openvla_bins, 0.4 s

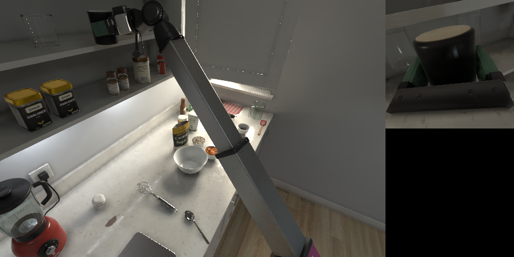R -296 -337 649, -98 7 20, -13 56 -82, 77. Camera 941, 4 -82 -57

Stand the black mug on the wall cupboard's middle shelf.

84 119 140 128 128 128 182
